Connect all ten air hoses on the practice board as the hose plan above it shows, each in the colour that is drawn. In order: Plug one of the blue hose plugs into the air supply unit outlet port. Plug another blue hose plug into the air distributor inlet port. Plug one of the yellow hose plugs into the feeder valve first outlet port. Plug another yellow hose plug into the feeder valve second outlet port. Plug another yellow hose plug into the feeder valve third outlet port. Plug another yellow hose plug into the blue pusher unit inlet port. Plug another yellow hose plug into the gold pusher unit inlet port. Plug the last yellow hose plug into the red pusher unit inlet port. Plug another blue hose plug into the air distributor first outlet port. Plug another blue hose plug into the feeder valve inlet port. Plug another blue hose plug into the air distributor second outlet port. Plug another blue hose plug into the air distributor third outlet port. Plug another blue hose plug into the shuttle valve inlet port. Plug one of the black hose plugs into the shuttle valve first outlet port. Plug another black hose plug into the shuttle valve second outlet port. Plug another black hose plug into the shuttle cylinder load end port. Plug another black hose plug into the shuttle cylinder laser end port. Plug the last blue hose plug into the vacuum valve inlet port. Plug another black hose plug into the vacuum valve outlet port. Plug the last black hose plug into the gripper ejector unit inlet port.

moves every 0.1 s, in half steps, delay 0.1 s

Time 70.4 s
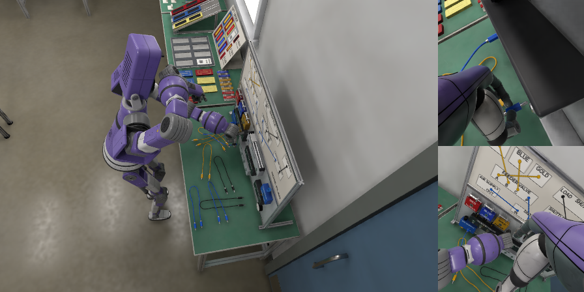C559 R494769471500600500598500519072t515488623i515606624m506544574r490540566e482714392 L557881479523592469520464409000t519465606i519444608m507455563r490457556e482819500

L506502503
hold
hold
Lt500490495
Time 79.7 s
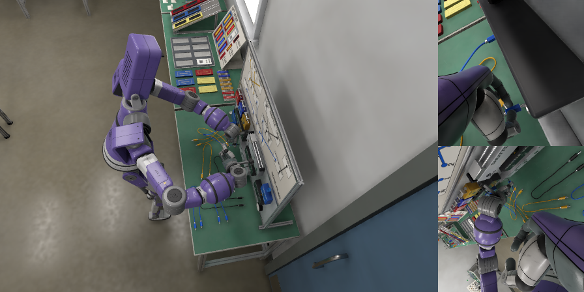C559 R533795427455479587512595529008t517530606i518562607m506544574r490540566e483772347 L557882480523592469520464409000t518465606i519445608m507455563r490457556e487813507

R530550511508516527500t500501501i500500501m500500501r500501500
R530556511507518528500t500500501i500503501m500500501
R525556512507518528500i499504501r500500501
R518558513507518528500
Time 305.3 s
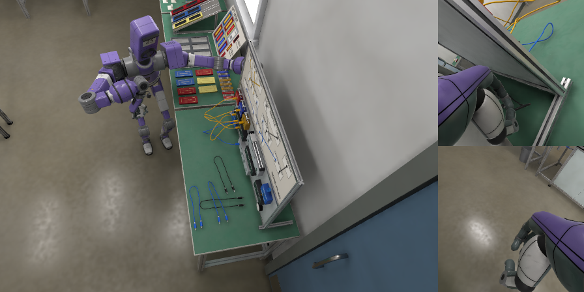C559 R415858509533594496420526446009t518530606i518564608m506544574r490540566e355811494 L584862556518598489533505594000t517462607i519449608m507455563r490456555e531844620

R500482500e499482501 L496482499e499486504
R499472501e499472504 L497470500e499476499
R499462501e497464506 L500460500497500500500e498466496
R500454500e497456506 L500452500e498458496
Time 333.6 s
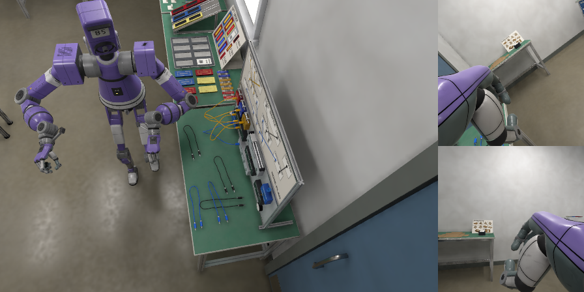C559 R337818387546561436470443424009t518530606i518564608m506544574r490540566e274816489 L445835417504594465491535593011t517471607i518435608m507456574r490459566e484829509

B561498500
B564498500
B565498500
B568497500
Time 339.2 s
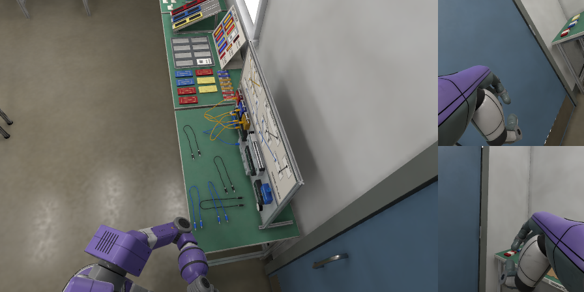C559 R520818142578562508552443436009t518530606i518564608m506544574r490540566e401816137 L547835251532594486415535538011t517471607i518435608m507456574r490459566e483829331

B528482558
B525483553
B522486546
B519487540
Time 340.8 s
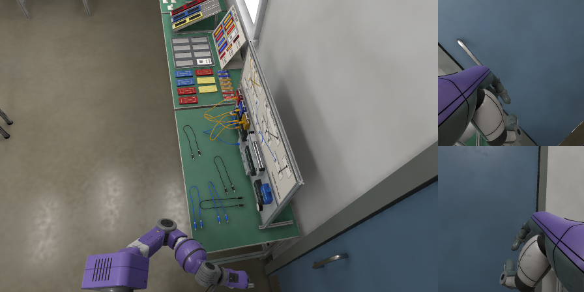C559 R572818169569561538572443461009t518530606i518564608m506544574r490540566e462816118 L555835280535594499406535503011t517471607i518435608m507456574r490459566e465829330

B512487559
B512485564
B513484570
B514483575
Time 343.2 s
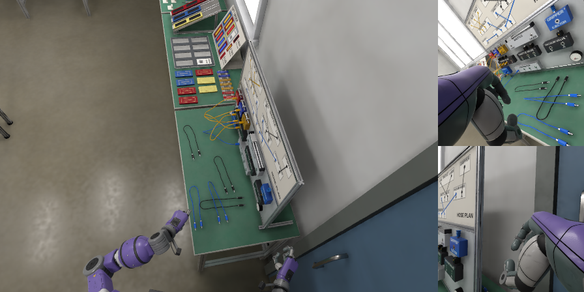C559 R597818310497562579568443547009t518530606i518564608m506544574r490540566e591816187 L490835346516594531455535418011t517471607i518435608m507456574r490459566e406829288

hold
hold
hold
R500508500e493514502 L500508500e503510497
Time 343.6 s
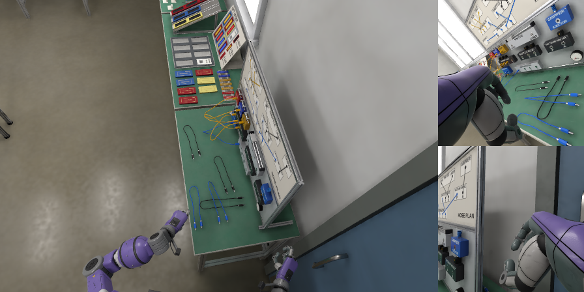C559 R597818310497562579568443547009t518530606i518564608m506544574r490540566e591816187 L490835345516594531455535418011t517471607i518435608m507456574r490459566e406829288

R500526500497500500500e482546505 L500526500497500500500e508532494
R500546500496500502500e476574508 L500546497496500502500e514558494
R500556500e471590508 L500554497e517574494
R500554500e468594508 L500552500e515574492
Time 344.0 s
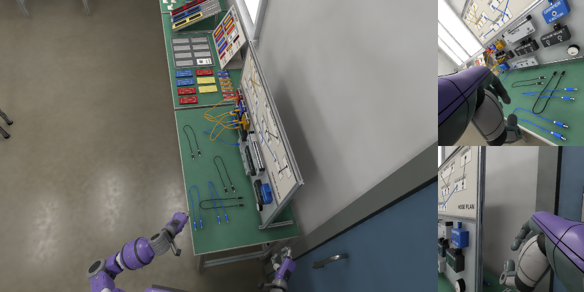C559 R597826310497564577568445548009t518530606i518564608m506544574r490540566e588825188 L490843345515595528455532417011t517471607i518435608m507456574r490459566e407836287

R500546500e472584510 L500546500e514568497
R500540500e481574509 L499542501e514564499
R500534500e485568511 L500534503e514560502
R500532500e485566511 L501534501e514558502
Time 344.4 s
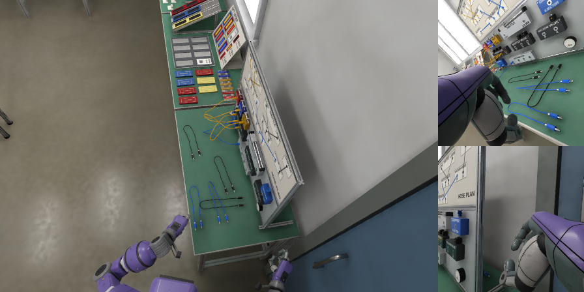C559 R597837310497563577568445548009t518530606i518564608m506544574r490540566e581847190 L490854345515594529455533417011t517471607i518435608m507456574r490459566e411855286

R500532500503500500500e484566512 L500532500503500500500e514558499
R500528500e482566514 L500528500e516556501
R500518500501500499500e487562518 L501520501501500499500e520552508
R500504500501500499500e487544518 L501506501501500499500e519534503
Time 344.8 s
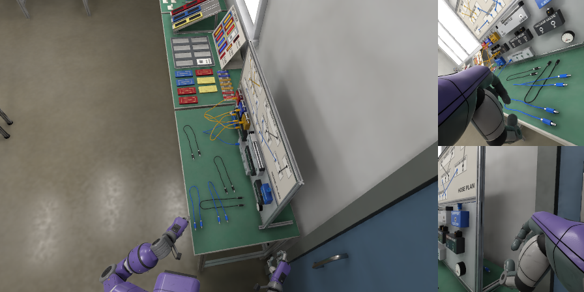C559 R597843310497562578568444547009t518530606i518564608m506544574r490540566e578861193 L490861345516594530455534417011t517471607i518435608m507456574r490459566e415867287

L499496501
L500498500
hold
hold
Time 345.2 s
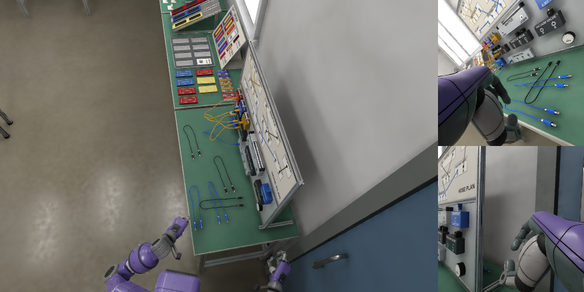C559 R597843310497562579568443547009t518530606i518564608m506544574r490540566e577863194 L490860345516594531455535418011t517471607i518435608m507456574r490459566e416868287

hold
B507499500
B521498500
R503502506500500500500 B537496499
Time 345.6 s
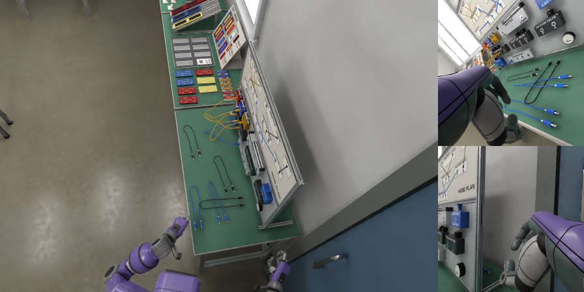C559 R597842311497562579567443547009t518530606i518564608m506544574r490540566e577863195 L491860346516594531455535418011t517471607i518435608m507456574r490459566e416868287

B549494499
B555493499
B555493500
R499500499 B551494500
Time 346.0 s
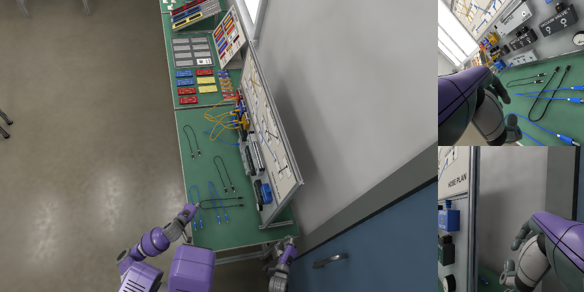C559 R610843333497562579568443547009t518530606i518564608m506544574r490540566e590863217 L504860368516594531455535418011t517471607i518435608m507456574r490459566e429868310

B542495499
B527496499
B512498500
hold
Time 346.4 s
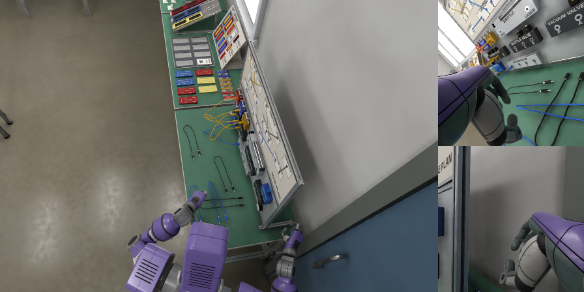C559 R618843345497562579568443547009t518530606i518564608m506544574r490540566e597863229 L511861380516594530455534418011t517471607i518435608m507456574r490459566e436868321

hold
hold
hold
hold
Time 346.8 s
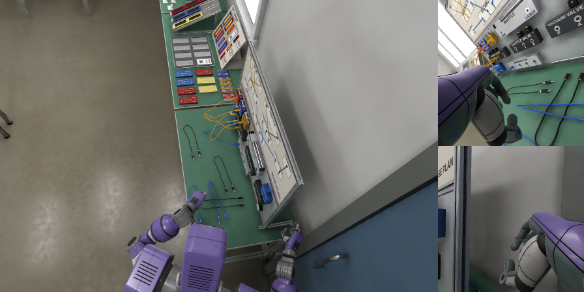C559 R617843344497562579568443547009t518530606i518564608m506544574r490540566e596863228 L510860379516594531455535418011t517471607i518435608m507456574r490459566e436868321

hold
hold
R503510508499502507500
R506520517498502514500
R510530525498504523500
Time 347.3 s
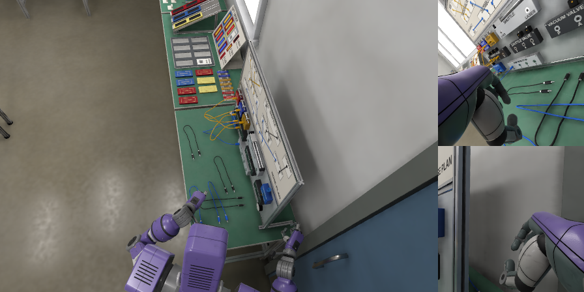C559 R617843344497562579569445546009t518530606i518564608m506544574r490540566e596864229 L510860379516594531455535418011t517471607i518435608m507456574r490459566e436868321

R511534532496506529500
R513538536496506531500
R514540538496506531500i500501500
R513542536494506533500
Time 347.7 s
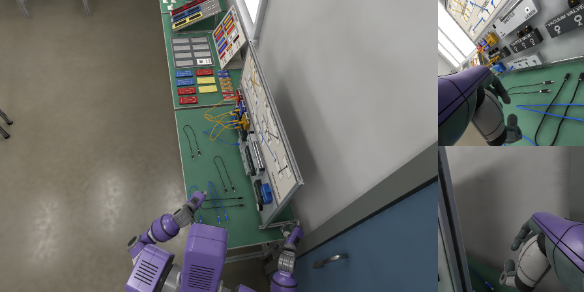C559 R619852352485562577582464545009t518530606i518564608m506544574r490540566e595867239 L510860379516594531455535418011t517471607i518435608m507456574r490459566e436868321

R511542535494506533500
R512544538496506531500
R513544542494506530500t500499500
R510544545493506529500
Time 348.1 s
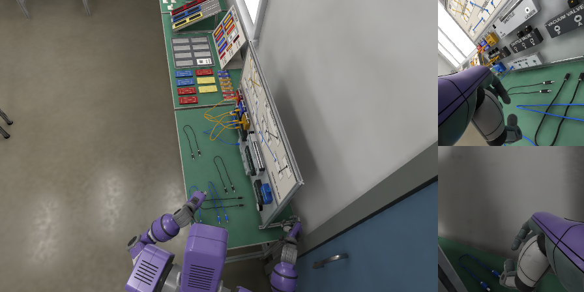C559 R622861361474560576590486542010t518530606i518565608m506544574r490540566e594868249 L510860379516594531455535418011t517471607i518435608m507456574r490459566e436868321

R509540543494506527500
R505524527496504516500
hold
R501500499500500500500
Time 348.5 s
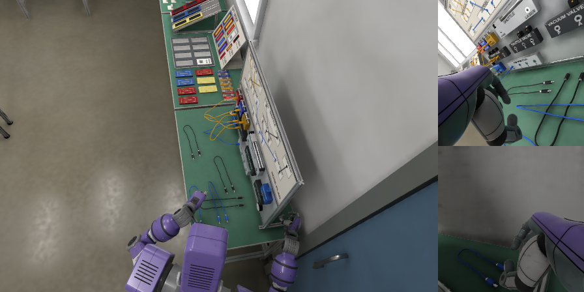C559 R623868368467558574592502540011t518529606i518565608m506544574r490540566e593869256 L510860379516594531455535418011t517471607i518435608m507456574r490459566e436868321

hold
hold
R504518520496502510500
R506536538492502520500i500501500
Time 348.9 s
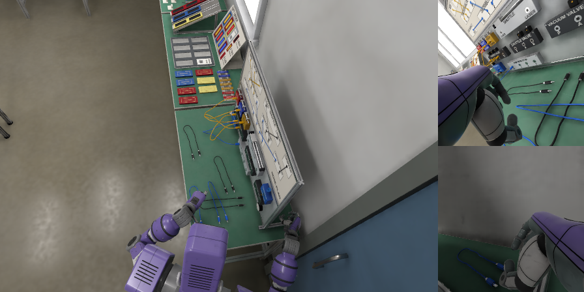C559 R623868368466558574592503540011t518529606i518565608m506544574r490540566e593868258 L510860379516594531455535418011t517471607i518435608m507456574r490459566e436868321

R502540548488500522500
R498538550485498516500
R495534550485494508500
R491532549483490504500
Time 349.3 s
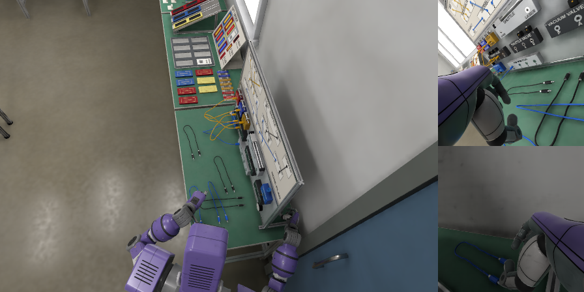C559 R623877378457559568590520539011t518529606i518566608m506544574r490540566e594865270 L510860379516594531455535418011t517471607i518435608m507456574r490459566e436868321

R489526542483484495500
R492520533485478489500
R495514526487476485500
R498510520489474482500t499499500
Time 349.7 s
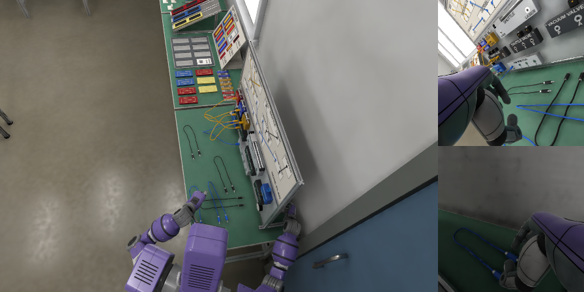C559 R621883387452568555585521549011t518529606i518566608m506544574r490540566e596859280 L510860379516594531455535418011t517471607i518435608m507456574r490459566e436868321

R499508516492474482500
R502506513495476482500
R503506508495476479500
R505508507495476479500t500499500i500501500
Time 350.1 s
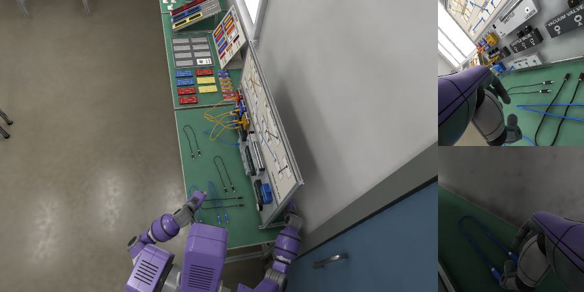C559 R620885389452577543577514562012t517528606i518566608m506544574r490540566e598855283 L510860379516594531455535418011t517471607i518435608m507456574r490459566e436868321

R506506505496476478500
R507504504498478479500
R504502504499484483500
R501504501500490489500
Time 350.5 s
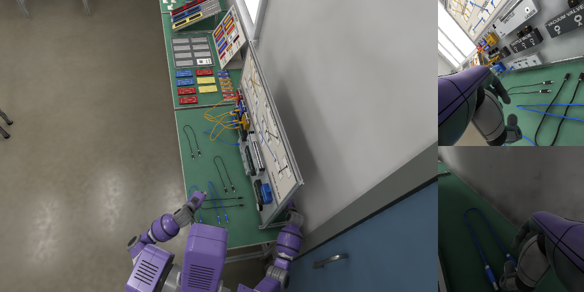C559 R622886390459585532566504575013t517527606i518567608m506544574r490540566e600851286 L510860379516594531455535418011t517471607i518435608m507456574r490459566e436868321

hold
hold
hold
R500506503t500499500i500501500
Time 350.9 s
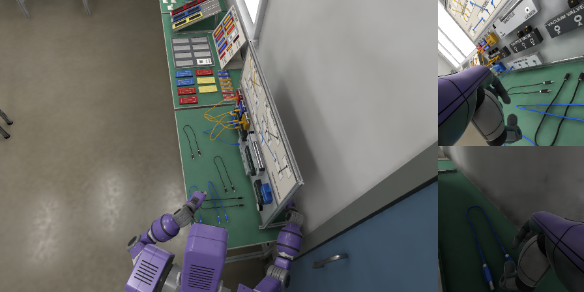C559 R622887390462587530563501578013t517527606i518567608m506544574r490540566e600851286 L510860379516594531455535418011t517471607i518435608m507456574r490459566e436868321

R500514503t500498500i499502500
R499520504
R500526503
R499528504
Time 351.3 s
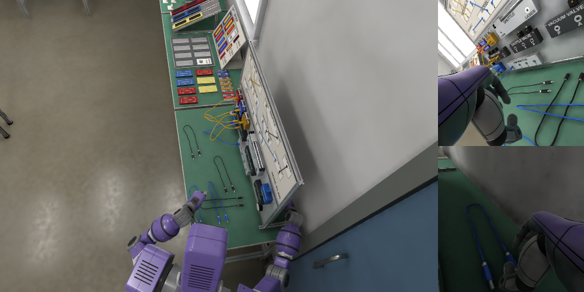C559 R622890391462587530563501578016t517525606i517569608m506544574r490540566e599851287 L510860379516594531455535418011t517471607i518435608m507456574r490459566e436868321

R500526506
R500520503
R501512501
hold
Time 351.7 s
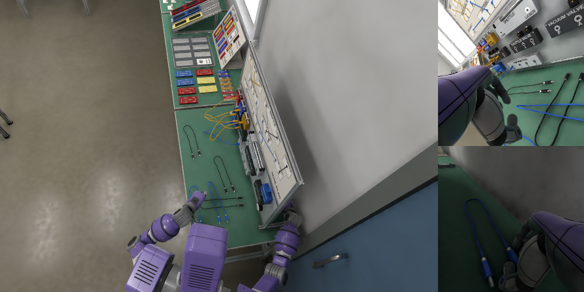C559 R622895392462587530563501578016t517525606i517569608m506544574r490540566e597851289 L510860379516594531455535418011t517471607i518435608m507456574r490459566e436868321

hold
hold
R500502500
hold
R500502500
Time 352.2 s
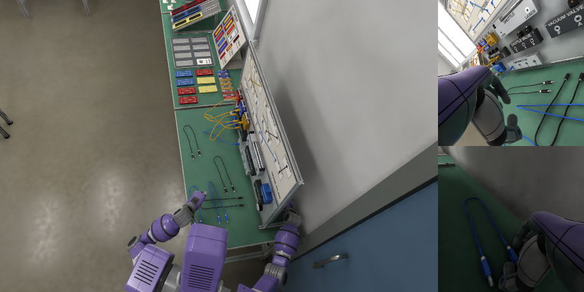C559 R622896392462587530563501577016t517525606i517569608m506544574r490540566e597851289 L510860379516594531455535418011t517471607i518435608m507456574r490459566e436868321

R500504500
hold
R499504499
Ri500501500
hold
R500504500
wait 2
Rt500505501i500496501
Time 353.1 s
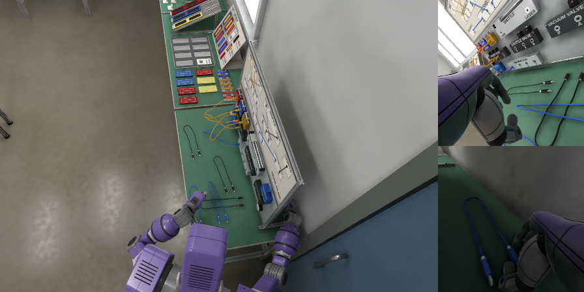C559 R622896392462587530563501577016t517525606i517569607m506544574r490540566e597852289 L510860379516594531455535418011t517471607i518435608m507456574r490459566e436868321

hold
Rt500504500i500495500
Rt500502500i501495500
Ri501495500
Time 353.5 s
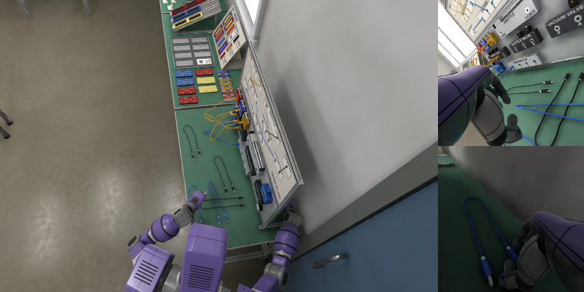C559 R622896392462587530563501577010t518529607i517565608m506544574r490540566e597851289 L510860379516594531455535418011t517471607i518435608m507456574r490459566e436868321

Rt500502500i501495500
Rt500503500i500501500
Rt500500499i500499499
Rt499502498i500497498m500500498r500500498
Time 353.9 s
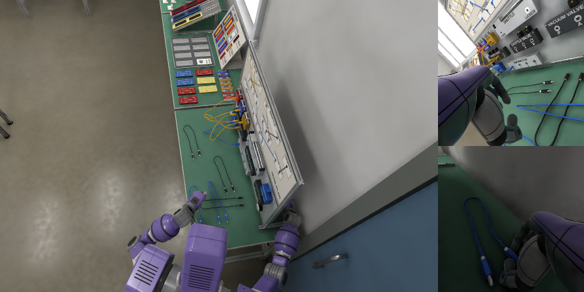C559 R622896392462587530563501577007t518531606i518562607m506544574r490540566e597852289 L510860379516594531455535418011t517471607i518435608m507456574r490459566e436868321

R500502500t500504497i501493497m500500497r500500497
Rt500508496i501491496m500500497r500500497
Ri501493497m500500497r500500497
Rt501505499i501495499m500500497r500500497
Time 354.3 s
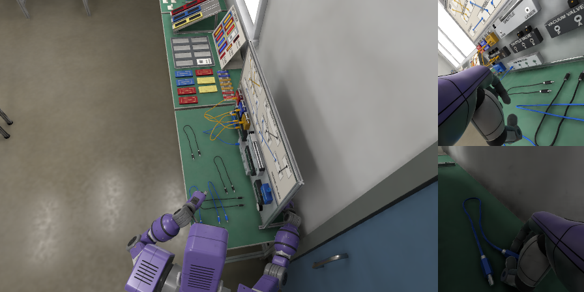C559 R622896392462587530563501577002t518534604i519558605m506544571r490540563e597852289 L510860379516594531455535418011t517471607i518435608m507456574r490459566e436868321

Rt500502501i500498501m500500497r500500497
Ri500498500m500500497r500501497
Rt500503499i500496498m500500497r500501497
Rt500504498i501495498m500500497
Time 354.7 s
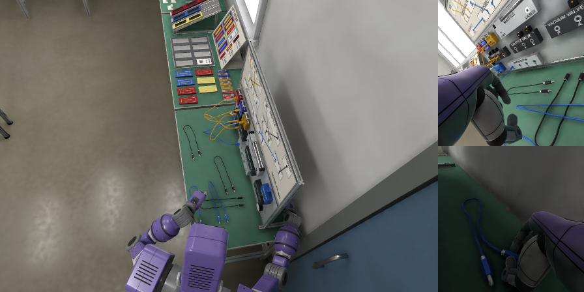C559 R622896391462587530563501577001t518534605i518558607m506544567r490541559e597852289 L510860379516594531455535418011t517471607i518435608m507456574r490459566e436868321

Rt501505497i501494497m500500497r500501498
R500496500t501507497i502493496m500501498
R500490500i502492496r500501499
R500484500t500506497i501493496m500501499r500501499
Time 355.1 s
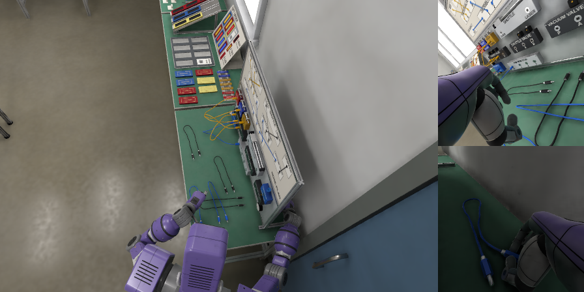C559 R622895391462587530563501577001t518535605i520557607m506545563r490542556e597852288 L510860379516594531455535418011t517471607i518435608m507456574r490459566e436868321

R500482500t500505498i500495498
R501482499t501504499i500496499
R500482500
R497486500
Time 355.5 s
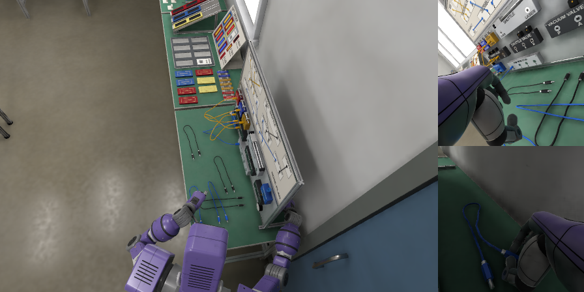C559 R622891391462587530563501577001t518535606i519557607m506545563r490543556e598851288 L510860379516594531455535418011t517471607i518435608m507456574r490459566e436868321

R497492500
hold
hold
Rt501505498i501495497
R500498500500502503500
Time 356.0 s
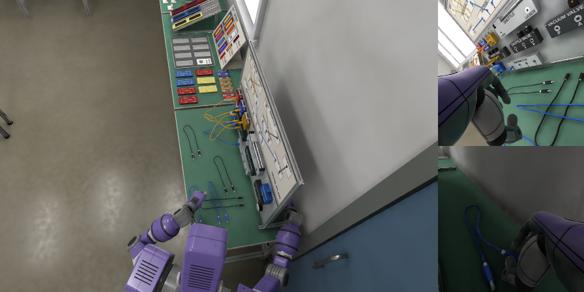C559 R622890391462587530563501577001t518535606i519557608m506545563r490543556e598851288 L510860379516594531455535418011t517471607i518435608m507456574r490459566e436868321

R499494499502506507500
R497486497503512514500
R497478494504518520500
R497472494505522521500
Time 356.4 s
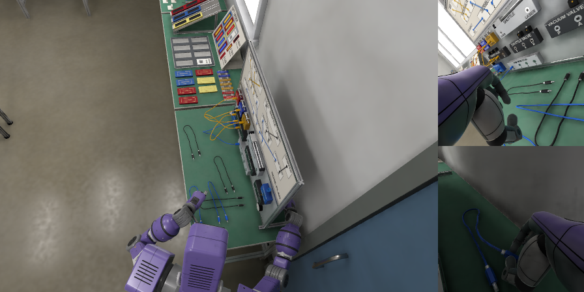C559 R621888391457584534568505573001t518535606i519557607m506545563r490543556e598852287 L510860379516594531455535418011t517471607i518435608m507456574r490459566e436868321

R495472493507524522500
R494470492507524522500
R497468489506524520500
R499464486509526519500
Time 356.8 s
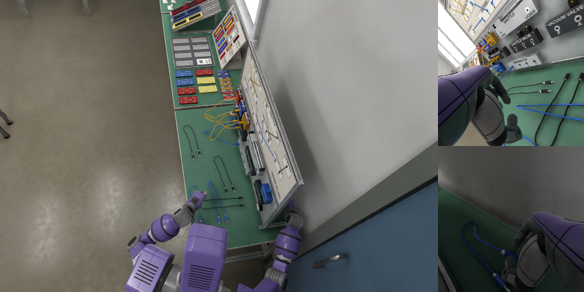C559 R620880390452573548580515558001t518535606i519557607m506545563r490543556e597856283 L510860379516594531455535418011t517471607i518435608m507456574r490459566e436868321

R501464482511526518500
R503458479513524515500
R507452474515522511500
R511446467514520508500t501506498i501494497
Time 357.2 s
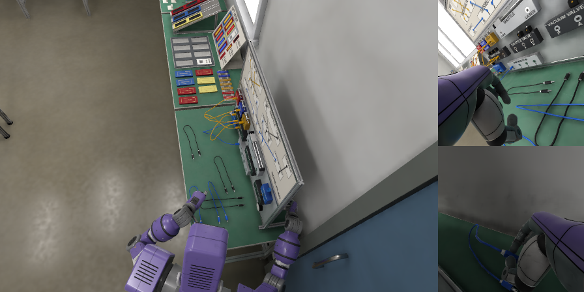C559 R621872386454564562587519546001t518535606i519557607m506545563r490543556e596859278 L510860379516594531455535418011t517471607i518435608m507456574r490459566e436868321

R512442460516516504500t501507497i501493496
R511440458517512496500t501508496i502492496
R505440462515508489500t501509495i502491495
R501438463512506484500t501510495i502490494
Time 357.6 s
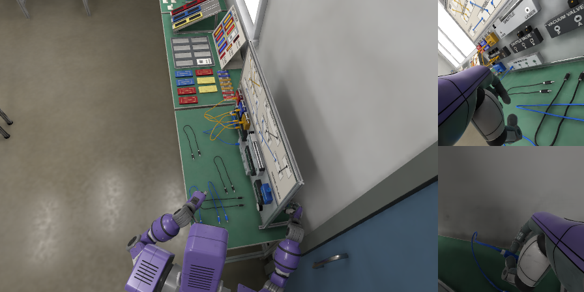C559 R624858378462555574592514537001t518535606i519557608m506545563r490543556e595863271 L510860379516594531455535418011t517471607i518435608m507456574r490459566e436868321

R500438462509502478500t501511495i501489494
R497438465506500476500e520494472
R496434469506498473500i502490494
R494432471503496470500t502509495i502491495
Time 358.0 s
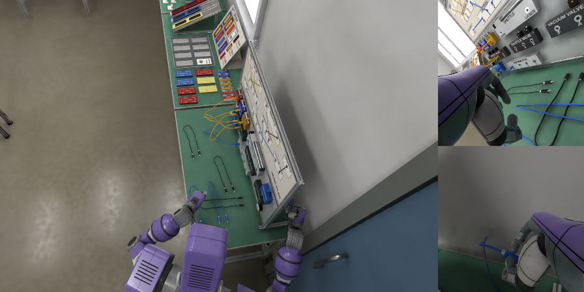C559 R624843369474556578593493536001t518535606i518556608m506545563r490543556e599863263 L510860379516594531455535418011t517471607i518435608m507456574r490459566e436868321

R493436472501496469500t501506497i501494496
R492438473501494469500t501505498i501495497
R490436475500494467500
R493434478499494466500
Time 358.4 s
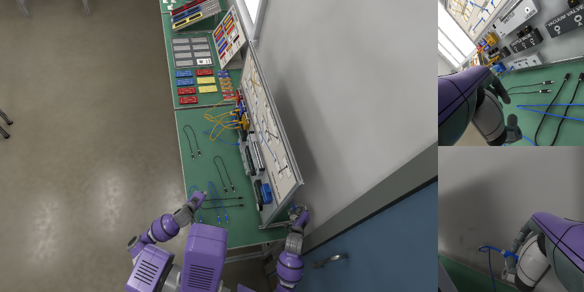C559 R623831364484560578588474539001t518535607i519556608m506545563r490543556e603860261 L510860379516594531455535418011t517471607i518435608m507456574r490459566e436868321

R494438480497494468500
R495442482499494469500
R494440483499492469500
R492440485497492468500
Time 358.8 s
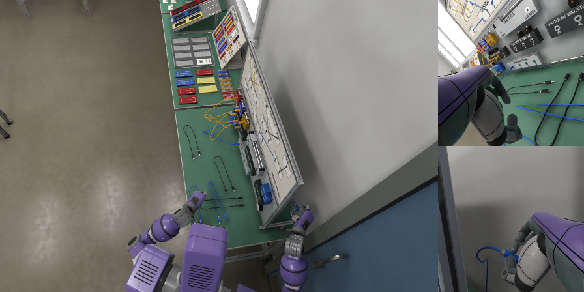C559 R622815359497564577576451543001t518535607i519556608m506545563r490543556e611852259 L510860379516594531455535418011t517471607i518435608m507456574r490459566e436868321

R494444486497494468500
R495448485496494469500e529458489
R494446483496494469500
R491446483497494468500
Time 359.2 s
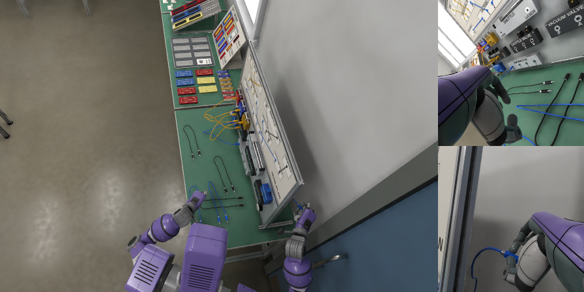C559 R621803356510565575560436548001t518535607i519556608m506545563r490543556e617843258 L510860379516594531455535418011t517471607i518435608m507456574r490459566e436868321

R491448483497492468500
R492456488497494473500
R494468492498496482500
R498482496498498490500
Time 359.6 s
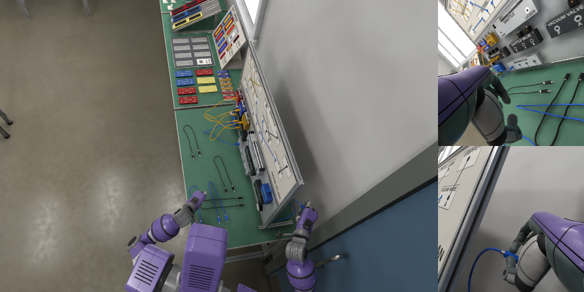C559 R620794353520564574544426552001t518535607i519556608m506545563r490543556e621836257 L510860379516594531455535418011t517471607i518435608m507456574r490459566e436868321

hold
hold
hold
R500492497 L500494500
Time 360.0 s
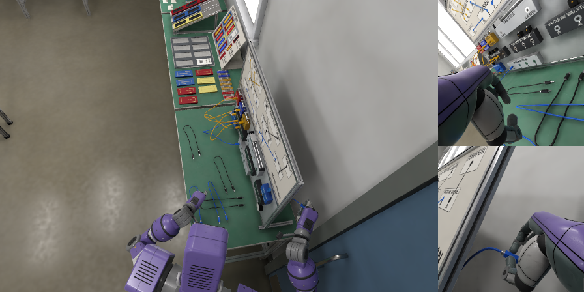C559 R620793353521564574542426552001t518535607i519556608m506545563r490543556e622835256 L510860379516594531455535418011t517471607i518435608m507456574r490459566e436868321

R498476496503500500500e496488504 L500480500e507488495
R497460494e489476506 L501462501501500499500e511472488
R498446496e486464509 L501448501503500500500e511458488
R499440499501500499500e488458513 L500440500503500500500e512454492
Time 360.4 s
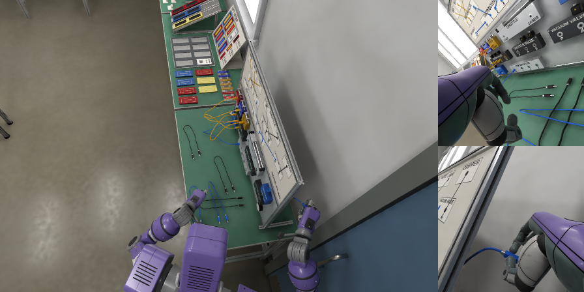C559 R619784351521563575542425551001t518535607i519556608m506545563r490543556e620830258 L511852380517593532455536418011t517471607i518435608m507456574r490459566e438863320

R499444499e488458508 L499442501e510454493
R499452499e486460503 L500452500e505454491
R499456499e484462499 L500458500e502454486
R500462500e483464495 L500462500500500500500e502454483
